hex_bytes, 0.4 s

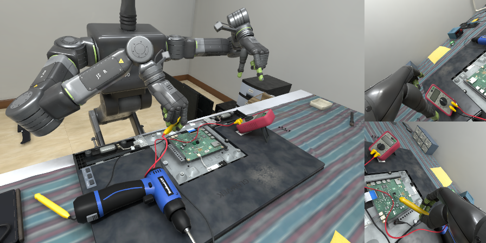R 0 331 513, 0 100 0, 88 0 -48, 9, tips 15 33 124, 24 57 125, 6 57 125, -10 43 56, -22 42 51. L 264 226 709, 10 97 -24, -39 26 89, 69, tips 15 12 123, 15 -101 125, 6 -43 74, -10 -40 66, -21 -39 60. Camera 477, 4 53 85, 100 -8 0

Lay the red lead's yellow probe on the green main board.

93490488E80880098FFFF80080080080080080080080080080080080080080080080080080080080080045D800800800800800800800800800800800800800800800
